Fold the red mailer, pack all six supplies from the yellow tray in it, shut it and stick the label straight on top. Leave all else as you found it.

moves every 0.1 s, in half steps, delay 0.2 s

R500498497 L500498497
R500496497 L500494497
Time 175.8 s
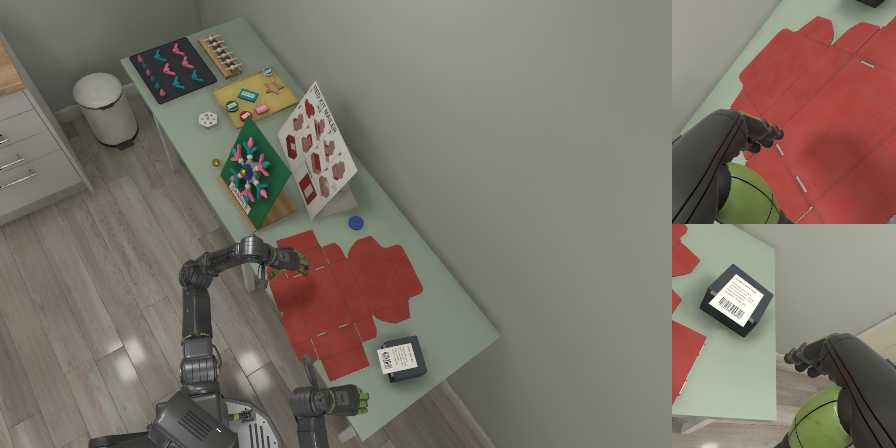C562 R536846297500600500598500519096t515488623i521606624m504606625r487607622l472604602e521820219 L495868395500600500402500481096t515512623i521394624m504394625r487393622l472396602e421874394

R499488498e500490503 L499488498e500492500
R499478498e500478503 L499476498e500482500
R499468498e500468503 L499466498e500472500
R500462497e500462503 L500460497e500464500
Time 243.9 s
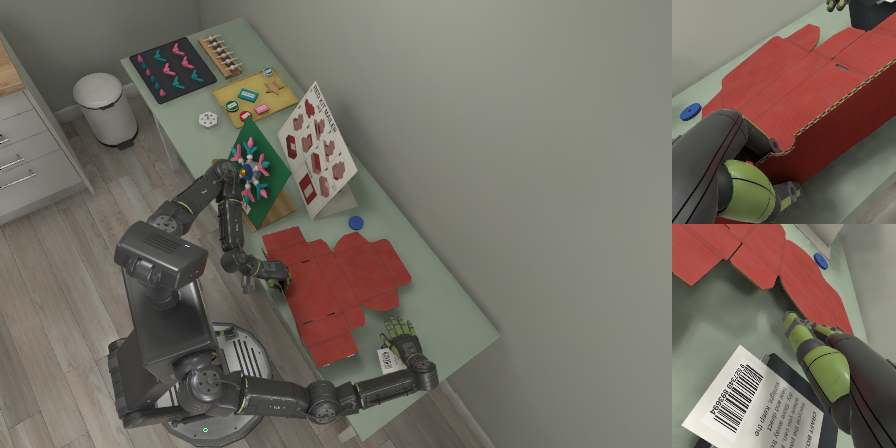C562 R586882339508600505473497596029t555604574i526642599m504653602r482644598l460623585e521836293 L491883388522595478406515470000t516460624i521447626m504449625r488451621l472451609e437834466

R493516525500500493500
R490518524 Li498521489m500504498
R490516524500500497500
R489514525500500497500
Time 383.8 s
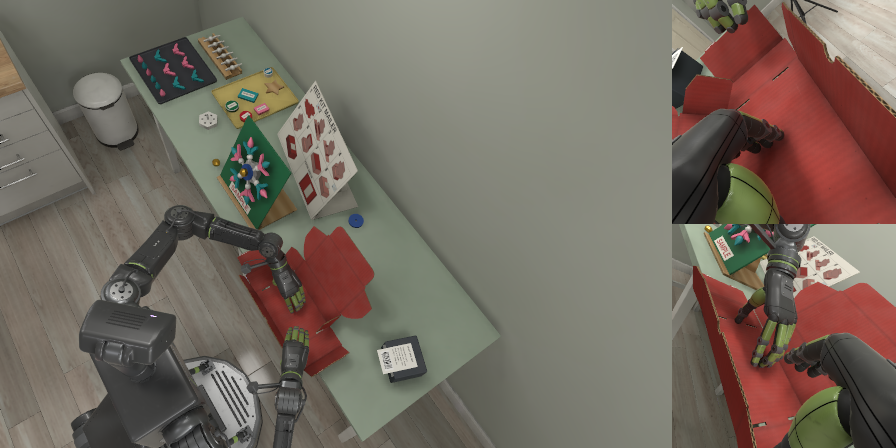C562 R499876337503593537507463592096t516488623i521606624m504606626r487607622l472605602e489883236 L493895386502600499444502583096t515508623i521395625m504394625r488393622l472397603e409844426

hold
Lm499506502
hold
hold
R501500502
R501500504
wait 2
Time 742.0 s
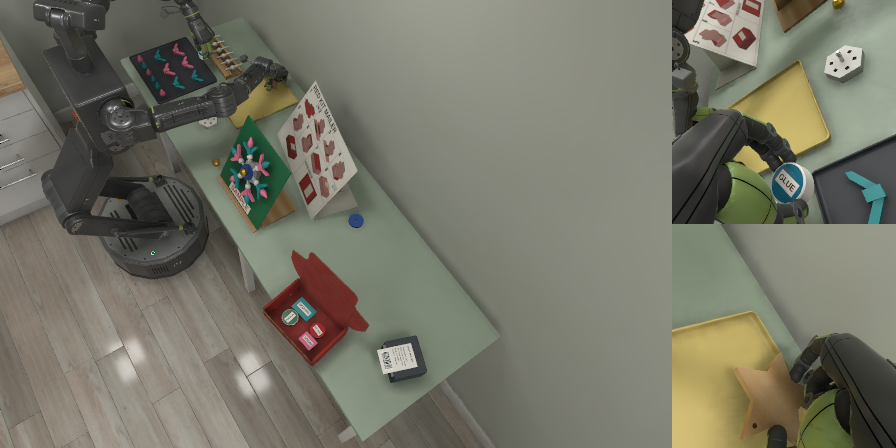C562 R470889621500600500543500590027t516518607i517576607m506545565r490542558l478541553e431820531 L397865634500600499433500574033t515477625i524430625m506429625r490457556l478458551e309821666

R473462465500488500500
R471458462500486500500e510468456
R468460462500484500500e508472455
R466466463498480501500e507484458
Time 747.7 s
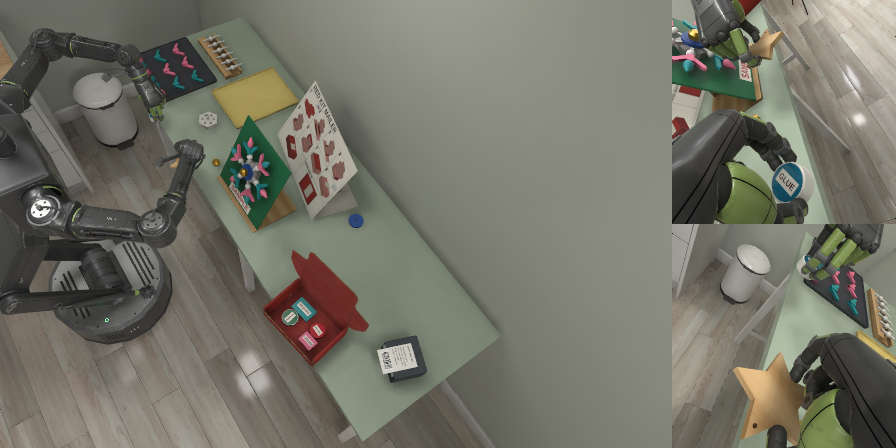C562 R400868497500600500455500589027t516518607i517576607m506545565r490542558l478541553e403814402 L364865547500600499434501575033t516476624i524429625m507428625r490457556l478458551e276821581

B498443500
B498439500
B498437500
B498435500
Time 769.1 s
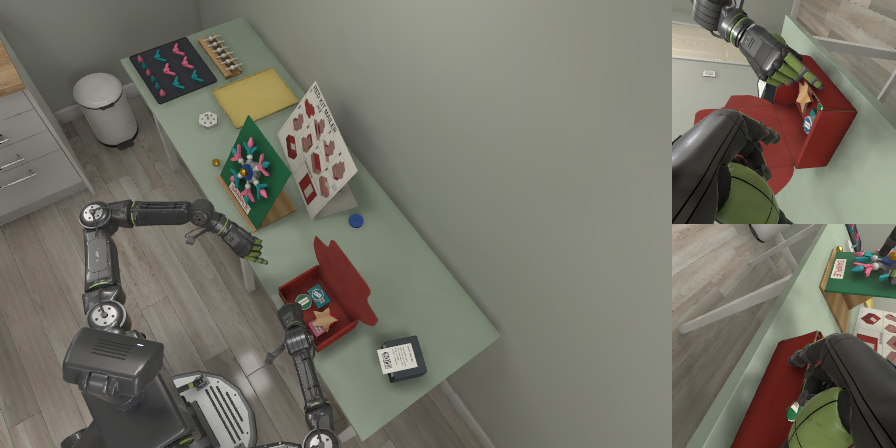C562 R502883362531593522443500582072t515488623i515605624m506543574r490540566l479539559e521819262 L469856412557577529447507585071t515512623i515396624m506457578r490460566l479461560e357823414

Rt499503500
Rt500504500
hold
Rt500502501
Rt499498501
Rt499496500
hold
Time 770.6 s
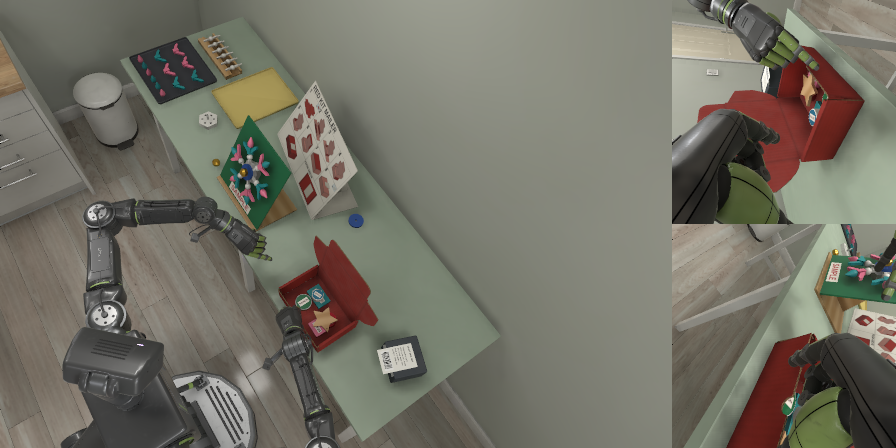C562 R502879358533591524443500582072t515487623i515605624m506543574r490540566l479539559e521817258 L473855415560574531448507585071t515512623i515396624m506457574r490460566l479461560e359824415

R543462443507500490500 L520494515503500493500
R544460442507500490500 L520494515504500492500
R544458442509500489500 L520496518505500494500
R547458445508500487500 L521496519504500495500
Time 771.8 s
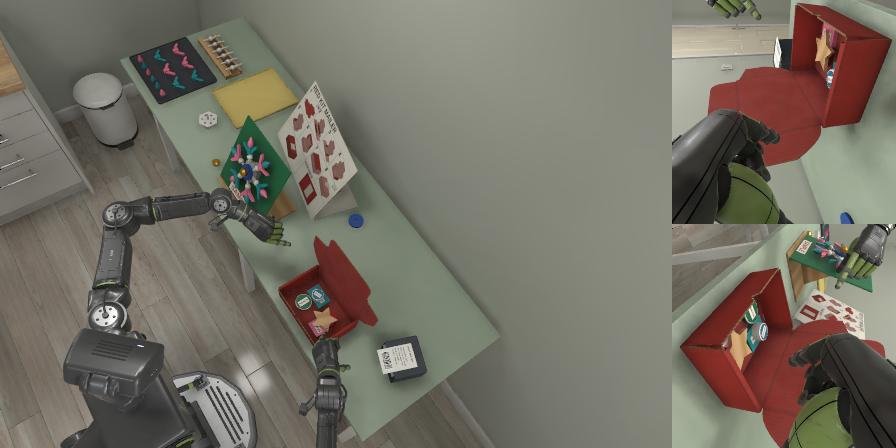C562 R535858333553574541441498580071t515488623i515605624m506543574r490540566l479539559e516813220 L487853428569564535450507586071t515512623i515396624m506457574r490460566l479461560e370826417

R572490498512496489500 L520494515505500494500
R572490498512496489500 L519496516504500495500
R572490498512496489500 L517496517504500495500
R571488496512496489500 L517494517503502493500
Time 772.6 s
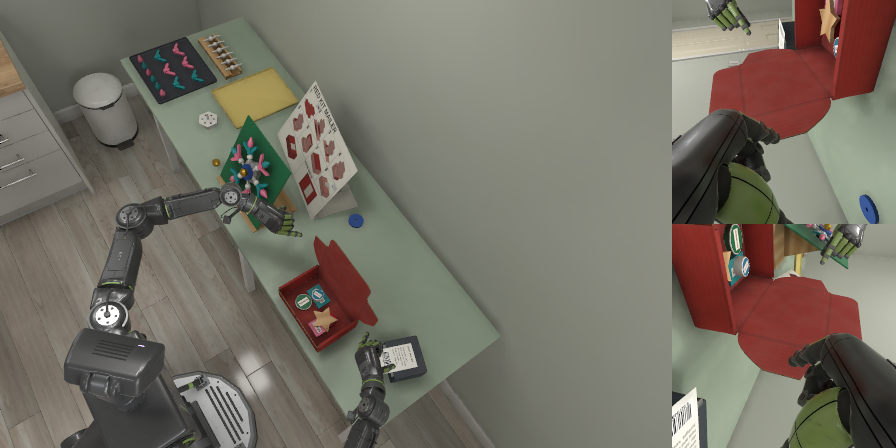C562 R566852332560557556436493576071t515488623i515605624m506543574r490540566l479539559e518825222 L496852436574556537451507587071t515512623i515396624m506457574r490460566l479461560e379829417

L500496500502500499500
hold
hold
hold
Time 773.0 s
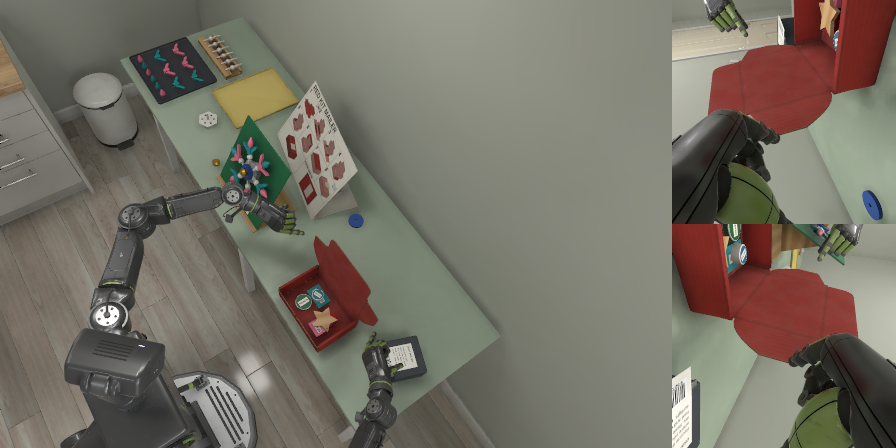C562 R570851332561554557435493576071t515488623i515605624m506543574r490540566l479539559e518825224 L497851437575555538451506587071t515512623i515396624m506457574r490460566l479461560e381829417

hold
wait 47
R503500505498504497500 L507500500503494500500
R509504516497508492500 L516502501506490501500
R516504526496514491500 L527504500510484500500
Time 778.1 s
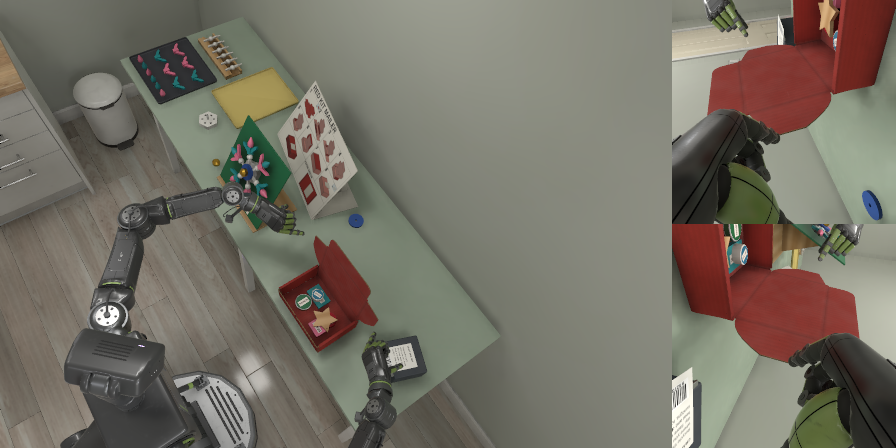C562 R570851332562555557435493576071t515488623i515605624m506543574r490540566l479539559e518825224 L497852437574555538451506587071t515512623i515396624m506457574r490460566l479461560e381829417

R521506529495518489500 L534504503514480502500
R521506529495516489500 L533504501514480502500
R516506526496514491500 L528502498510484500500
R507502520498510494500 L520500493
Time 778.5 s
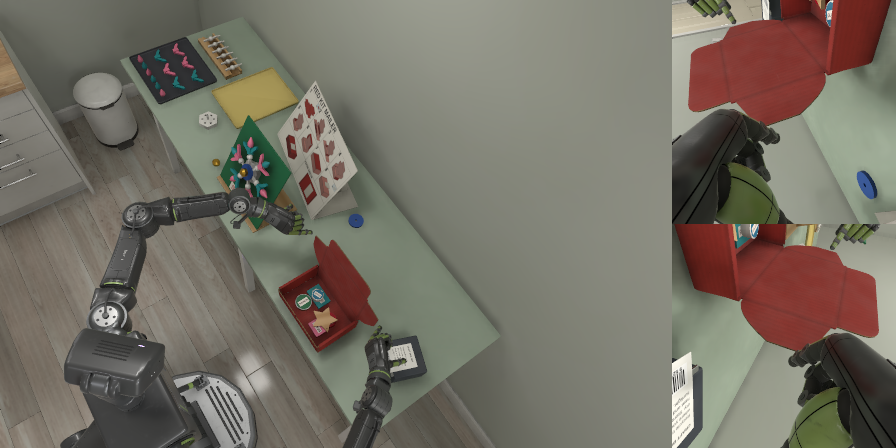C562 R575853338571552548444501583071t515488623i515605624m506543574r490540566l479539559e520822229 L504853439568552552440498580071t515512623i515396624m506457574r490460566l479461560e384827417

R499498516498504497500 L512498489503498500500
R494498509 L505496489
R492498503 L500496490
R491498501 L499498488
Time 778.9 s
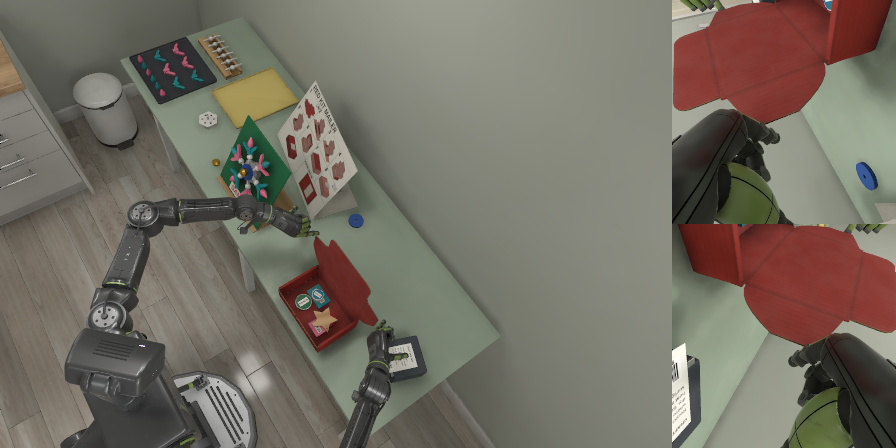C562 R576854342575550543448505586071t515488623i515605624m506543574r490540566l479539559e521818234 L508854438565550557436495577071t515512623i515396624m506457574r490460566l479461560e388825417

R491498501 L500498490
R488498501 L499498491
R489496498 L496498491
R489496495 L494498492
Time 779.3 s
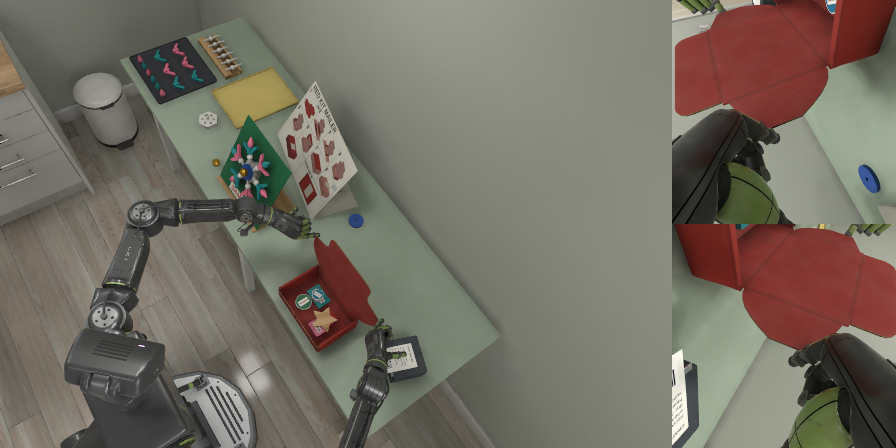C562 R575854343575550543448505586071t515488623i515605624m506543574r490540566l479539559e521818235 L508853436565550557436495577071t515512623i515396624m506457574r490460566l479461560e388824417

R488496496 L491498491
R486498498i500502499 L490498490i500497499
R485498496 L492498489i501496499
R485496496i501504499 L494496487i501495498e496490501
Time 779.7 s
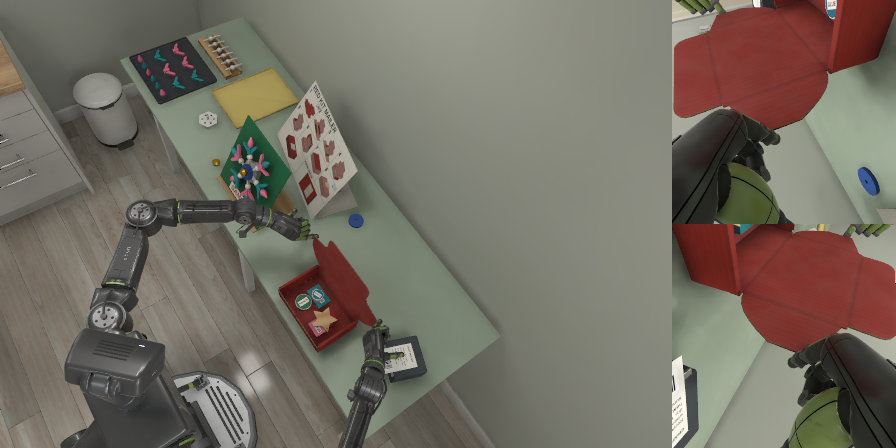C562 R573854342575550543448505586070t515488623i515603624m506543574r490540566l479539559e520816234 L507854435565550557436495577070t515512623i515397625m506457574r490460566l479461560e387824417

R485496496i501506498 L492494486
R483496497i501507498 L492494486i501493498
R482496496 L491496484i500491497
R482496496i500507497 L491496484i500490496
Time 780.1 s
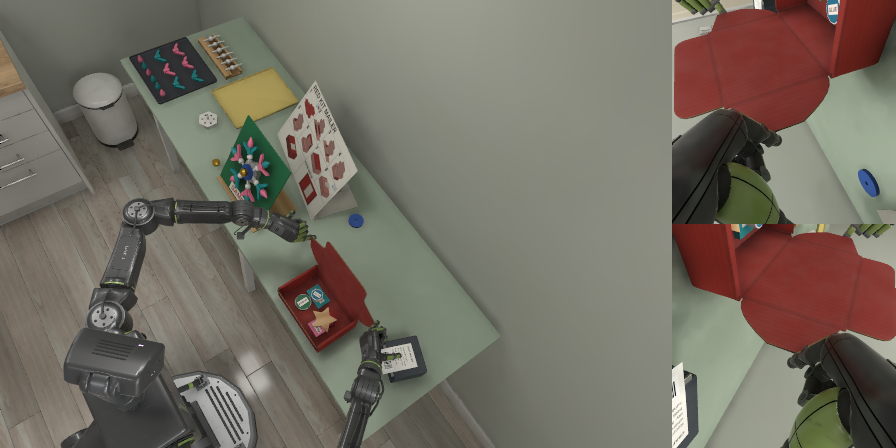C562 R571854341575550543448505586070t515488623i515603625m506543574r490540566l479539559e520815232 L505853433565550557436495577069t515512623i516399625m506457574r490460566l479461560e385822418

R480496497 L492496481i500489496
R483496500i500509496 L494496482i500489496
R487496499i500511496 L495496486i499489496
R491498501i500513495 L499496488499500498500i499488495
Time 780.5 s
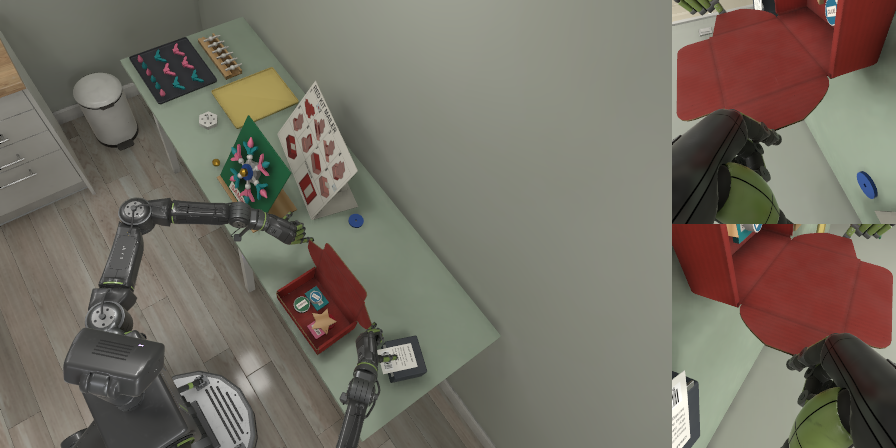C562 R568853340575550542449505586069t515488623i515600625m506543574r490540566l479539559e519813230 L503853431565550557436495577070t515512623i516398625m506457574r490460566l479461560e383822418

Ri501513495
Ri501511495 Li500487495
hold
Ri501509496
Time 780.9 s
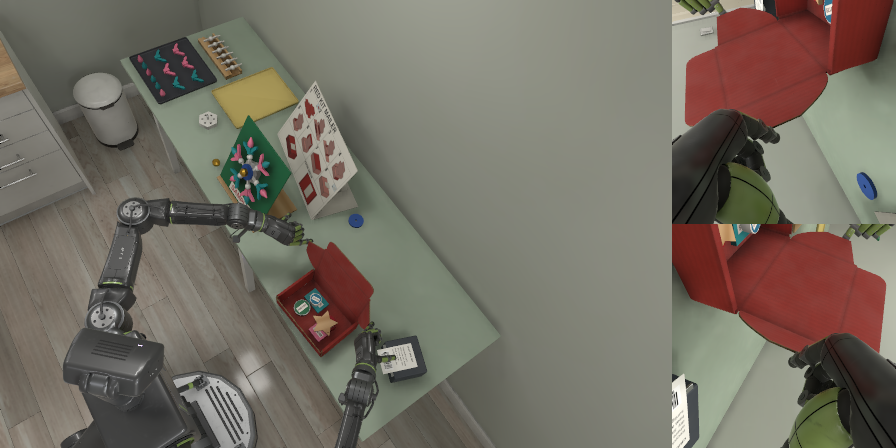C562 R567853340575550543448505586071t515488623i515605624m506543574r490540566l479539559e519813230 L503853430565550557436496576071t515512623i515395624m506457574r490460566l479461560e382821418

hold
Ri501508497 L501494494i500495498
Ri501506497 Li500496498
Ri501505498 Li499497499
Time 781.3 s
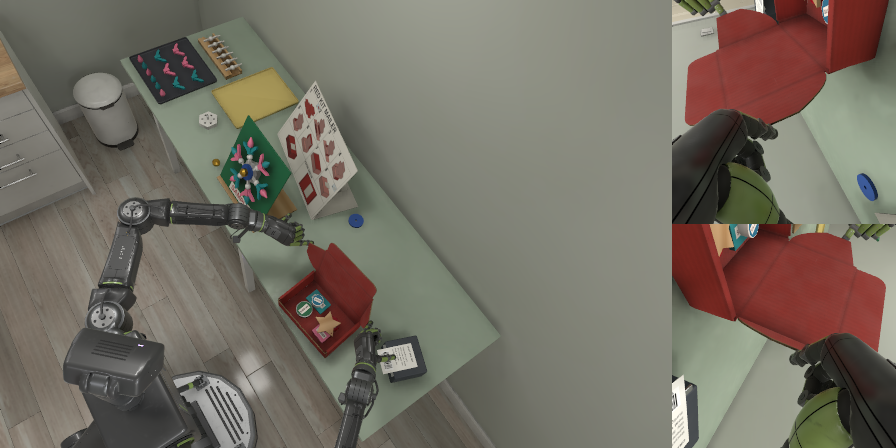C562 R567853340575550543448504585073t515488623i515608623m506543574r490540566l479539559e519813230 L503853430565550557436496576073t515512623i515390622m506457574r490460566l479461560e382821418

Ri501503499
Ri501501499 Li499498499
Ri501499500
Li500498499
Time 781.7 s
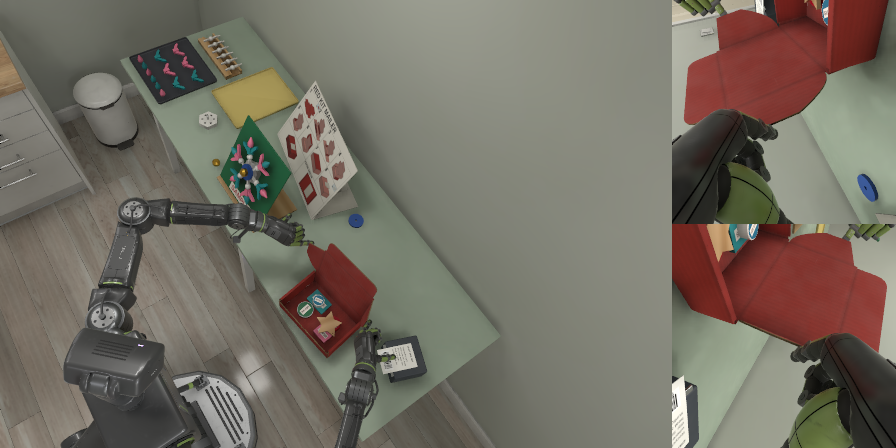C562 R567853340575550543448504585074t515488623i516611622m506543574r490540566l479539559e519813230 L503853430565550557436496576073t515512623i515391622m506457574r490460566l479461560e382821418

Ri500501500 Li500498499
Ri499500500
Ri499499500 Li500497499
Ri499499500
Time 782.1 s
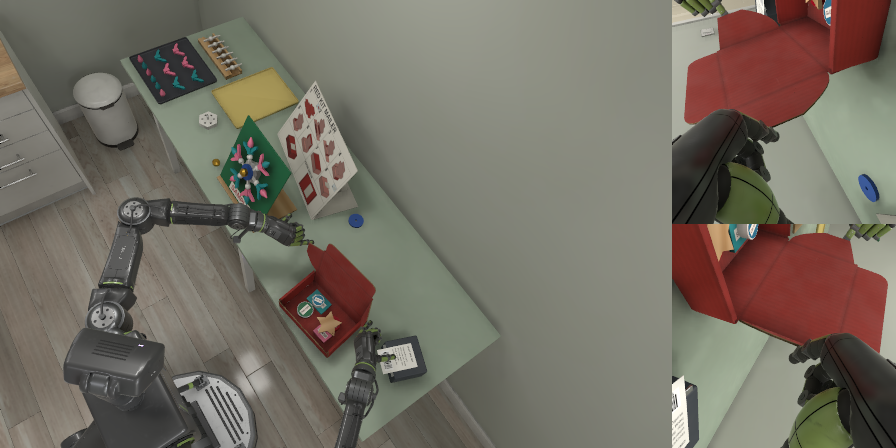C562 R567854340575550543448505585073t515488623i516608623m506543574r490540566l479539559e519813230 L503853430565550557436496577072t515512623i515394624m506457574r490460566l479461560e382821418

Ri499499500
Ri500498500
Ri500497501
Ri500497501
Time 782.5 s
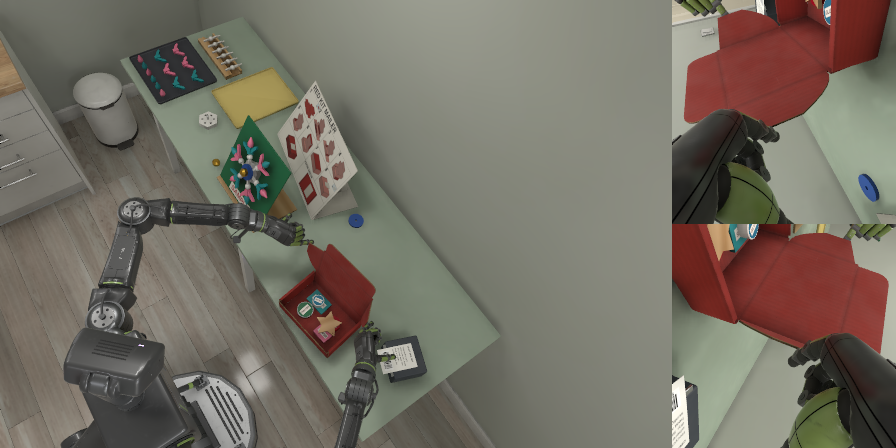C562 R567854341575550543448505585070t515488623i515604624m506543574r490540566l479539559e519813230 L503853430565550557436496577072t515512623i515394624m506457574r490460566l479461560e382821418

Ri499497501
Ri499497501
Ri500498501 Li499499499
Ri500499500
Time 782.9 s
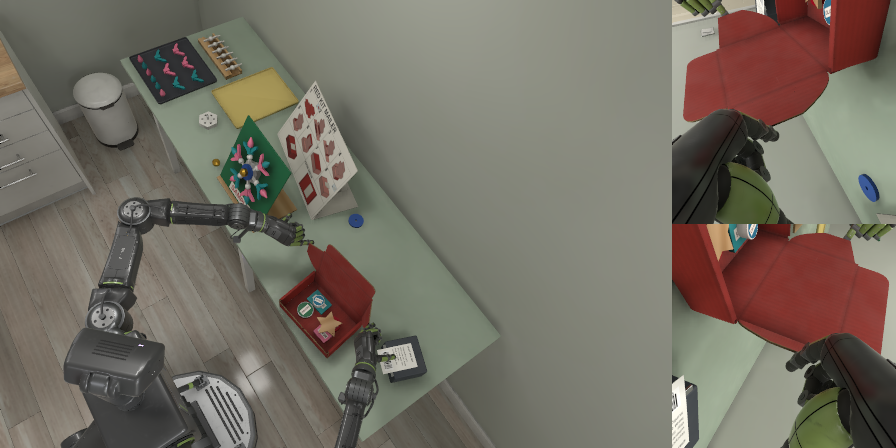C562 R567853340575550543448505585067t515488623i515598625m506543574r490540566l479539559e519813230 L503853430565550557436496577072t515512623i515393623m506457574r490460566l479461560e382821418

hold
Ri500501500 Li500498499
hold
hold
hold
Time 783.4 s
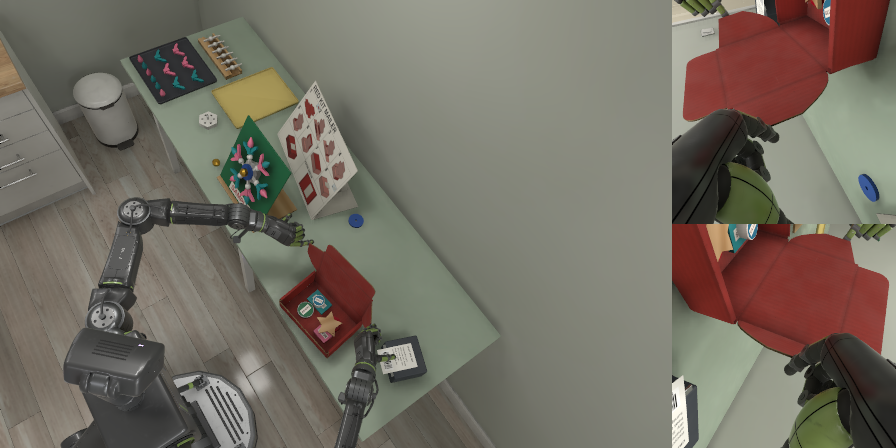C562 R567853341575550543448505585066t515488623i515594626m506543574r490540566l479539559e519813230 L503853430565550557436496577071t515512623i515395623m506457574r490460566l479461560e382821418

Ri501503499
Li500499500
Ri501504499 Li500501500
Ri500505499 Li500503501
Li500503501
Li501503501
Li501503501
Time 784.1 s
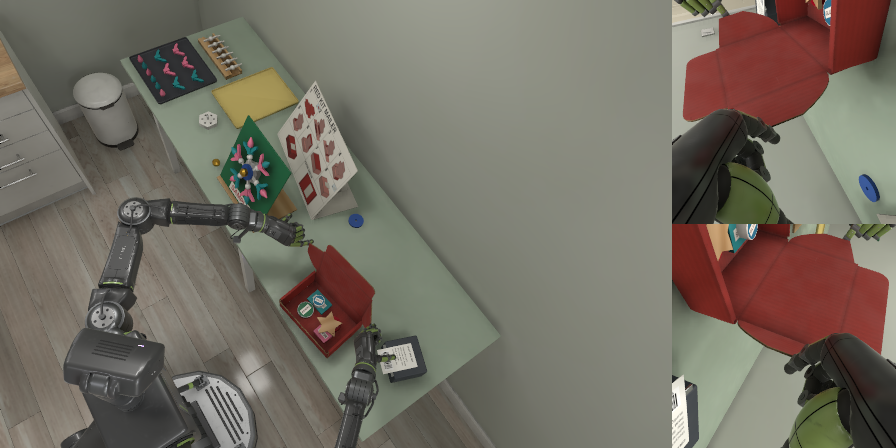C562 R567853340575550543448505586066t515488623i516596626m506543574r490540566l479539559e519813230 L503853430565550557436496577070t515512623i515397624m506457574r490460566l479461560e382821418

Li501500500
Ri500501500 Li499496499
Li499494499
Li499494498
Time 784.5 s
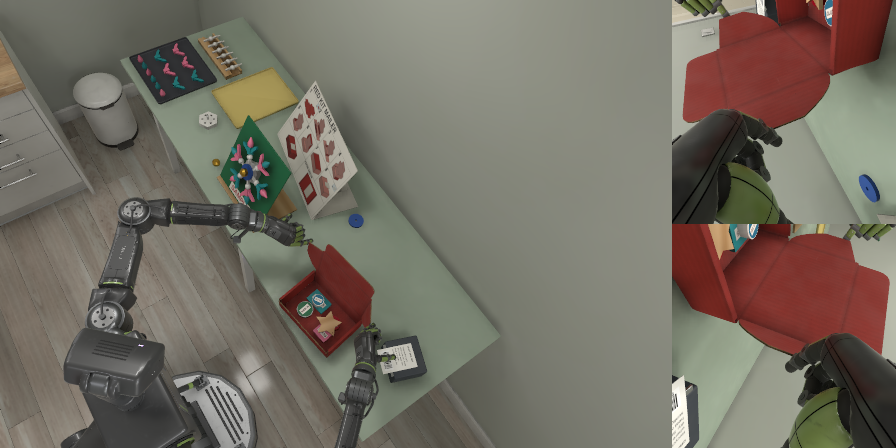C562 R567854340575550543448505586067t515488623i516597626m506543574r490540566l479539559e519813230 L503853430565550557436496577068t515512623i516401625m506457574r490460566l479461560e382821418

Li499495498
Li500495498
hold
hold
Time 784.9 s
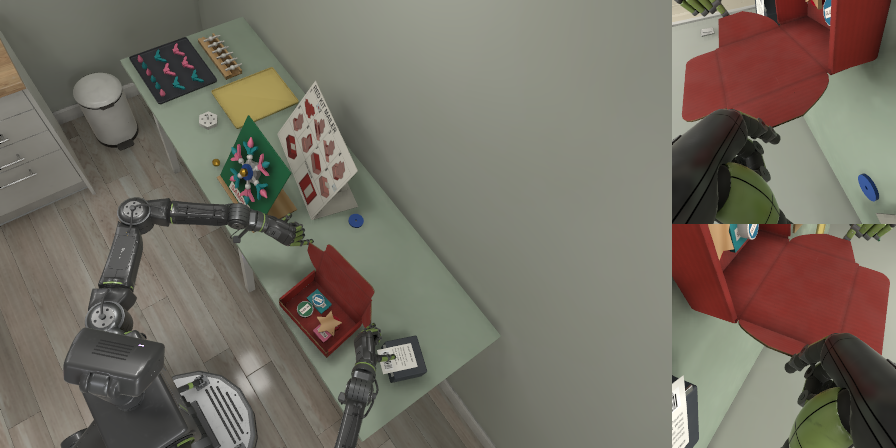C562 R567853341575550543448505585067t515488623i516596626m506543574r490540566l479539559e519813230 L503853430565550557436496576070t515512623i515396624m506457574r490460566l479461560e382821418

Ri500503499
Li500498499
Ri500504499 Li500499499
R493496497 L498498494i499500500
R489496498 L496498491i499500500
R483494497 L494496485i500501500
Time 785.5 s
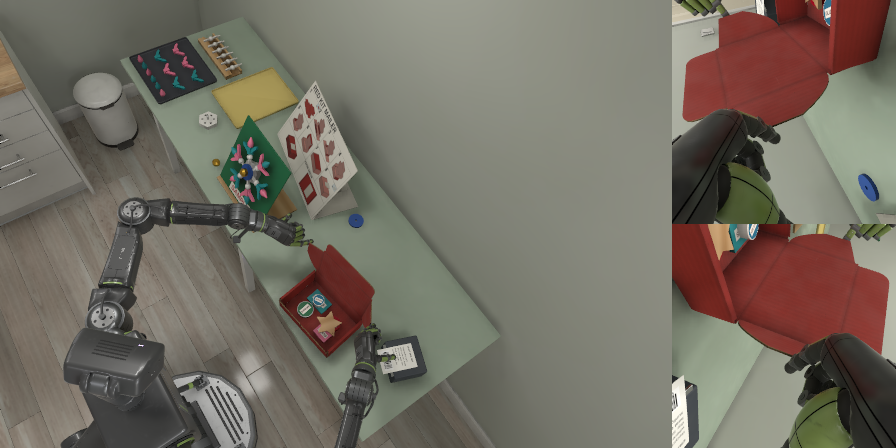C562 R567853340575550543448505586067t515488623i516596626m506543574r490540566l479539559e519813230 L503853430565550557436496577070t515512623i516397624m506457574r490460566l479461560e382821418

R479494498 L492494481i500502501
R477494499i499503499 L492494479
R477494502 L494496477i501500500
R478496503 L497498478
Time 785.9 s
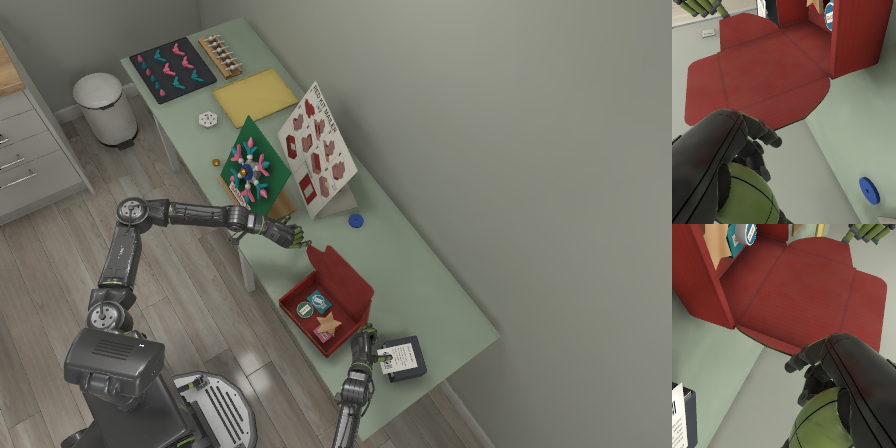C562 R564853340575550543448505586067t515488623i516597626m506543574r490540566l479539559e519812229 L502852427565550557436496576068t515512623i515402626m506457574r490460566l479461560e381821418

R478498503 L498498480
R479498505 L498498480
R482498506e501498504 L499498478i499496499
R485496506e501498504 L502498482
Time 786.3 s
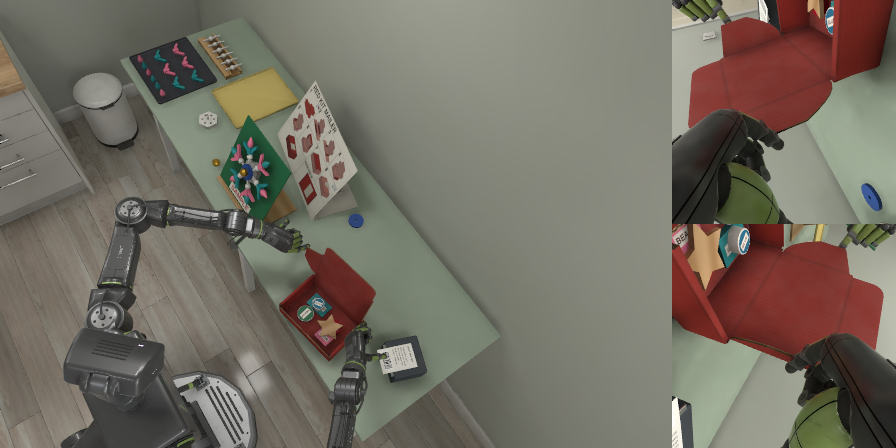C562 R559853341575550543448505586067t515488623i515597626m506543574r490540566l479539559e519812228 L501852423565550557436496576066t515512623i516405626m506457574r490460566l479461560e381821418

R489496505e502500506 L502498486
R494498502i500502499e501502504 L500496490
Re501500502 Li500498500e503494498
Ri500502500 L498498497
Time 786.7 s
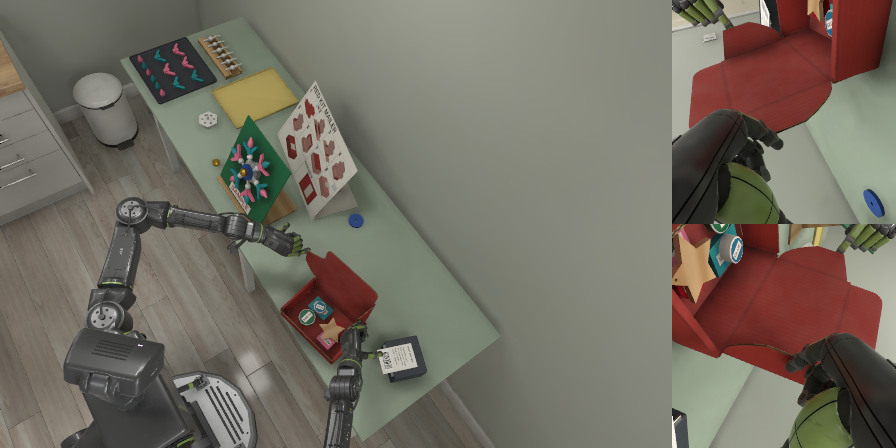C562 R557852342575550543448505586067t515488623i515597626m506543574r490540566l479539559e519813229 L502852420565550557436496576066t515512623i516404626m506457574r490460566l479461560e381821418

Ri500501500
hold
hold
R497500500i501501500
